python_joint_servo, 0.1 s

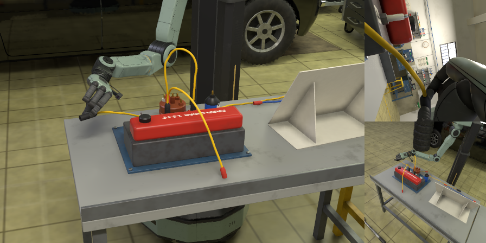R joints -14 15 88 63 -38 -101, 727 293 131, 79 30 -53, 7 83 56, 5, tips 22 38 129, 24 69 131, 8 54 75, -13 52 67. Torso joints 605. Base. Camera 1418 1545 843, -58 -67 -46, -76 65 2
arm.servo_j([-0.239, 0.261, 1.541, 1.107, -0.669, -1.757])
arm.gripper.move(0.005)
arm.move_thumb(0.022, 0.038, 0.129)
arm.move_index(0.024, 0.069, 0.131)
arm.move_middle(0.008, 0.054, 0.075)
arm.move_ring(-0.013, 0.052, 0.067)
torso.move(0.605)
base.move(0.000, 0.000, 0.000)

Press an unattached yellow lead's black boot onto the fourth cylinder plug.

arm.servo_j([-0.262, 0.240, 1.587, 1.061, -0.590, -1.557])
arm.gripper.move(0.000)
arm.move_thumb(0.023, 0.049, 0.124)
arm.move_index(0.026, 0.059, 0.125)
